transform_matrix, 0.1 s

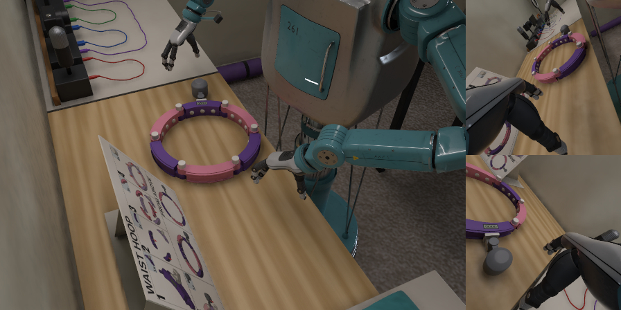R 218 -451 109, -1 1 -100, 100 3 -1, 96, tips 15 -12 123, 21 106 124, 4 106 125. L 350 174 118, 0 0 -100, -37 93 0, 96, tips 15 12 123, 21 -105 124, 4 -106 125. Base. Camera 868 636 897, -44 -56 -70, -78 62 0
right matrix: -0.028 1.000 -0.012 0.218 1.000 0.028 0.009 -0.451 0.010 -0.011 -1.000 0.109; gripper: 0.096; thumb: 0.015 -0.012 0.123; index: 0.021 0.106 0.124; middle: 0.004 0.106 0.125
left matrix: -0.929 -0.370 0.000 0.350 -0.370 0.929 0.001 0.174 -0.001 0.001 -1.000 0.118; gripper: 0.096; thumb: 0.015 0.012 0.123; index: 0.021 -0.105 0.124; middle: 0.004 -0.106 0.125
base: 0.000 0.000 0.000

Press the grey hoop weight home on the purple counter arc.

right matrix: -0.175 0.984 -0.007 0.227 0.985 0.175 0.001 -0.457 0.002 -0.007 -1.000 0.117; index: 0.021 0.105 0.124
left matrix: -0.929 -0.370 0.001 0.350 -0.370 0.929 0.001 0.174 -0.001 0.001 -1.000 0.118; index: 0.021 -0.106 0.124; middle: 0.004 -0.107 0.125
